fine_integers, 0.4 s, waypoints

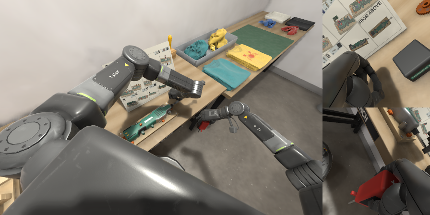R 431 -87 -26, 2 -2 -100, -19 98 -2, 29, tips 11 25 124, 22 68 127, 5 70 127, -12 54 120, -28 61 108. L 497 140 21, -5 6 -100, -42 -91 -3, 0, tips 21 -41 106, 20 -49 107, 7 -45 63, -11 -43 56, -22 -42 51. Base. Head 26 57. Camera 57 29 614, 48 24 -84, 43 -90 0
43121,-8681,-2551,-3003,31118,-267,2913,1121,2515,12428,2166,6820,12664,516,7037,12733,-1246,5375,11951,-2779,6123,10836,49668,13959,2119,-30202,6588,1032,0,2089,-4051,10601,1952,-4946,10689,671,-4490,6266,-1050,-4268,5589,-2160,-4176,5075,0,0,0,4496,10002

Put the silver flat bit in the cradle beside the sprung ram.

43182,-8657,-2461,-3002,31122,-262,1421,1767,6502,10827,2037,4286,11733,524,5325,12113,-1245,5356,11942,-2778,6125,10834,50702,13503,2091,-30186,6717,922,0,2018,-5528,9620,2188,-3681,9791,670,-4498,6266,-1028,-4249,5594,-2087,-4092,5148,9,-3,-1,4496,10001
